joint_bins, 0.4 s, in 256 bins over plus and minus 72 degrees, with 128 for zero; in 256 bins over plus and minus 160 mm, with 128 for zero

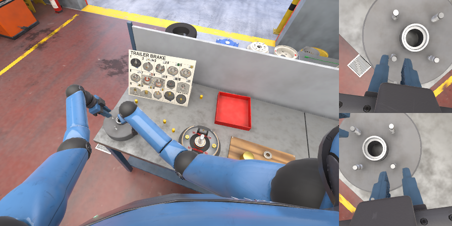R joints -37 26 73 -6 -75 14, 574 128 130, 39 16 -91, 39 -92 1, 24. L joints 11 37 50 21 -89 -94, 645 249 107, 4 -36 -93, -99 -13 0, 24. Torso joints 837. Base. Camera 99 -11 879, 53 -9 -84, -17 -99 0

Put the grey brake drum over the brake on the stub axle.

127 131 117 127 136 130 65 128 128 128 128 128 128 65 128 128 128 128
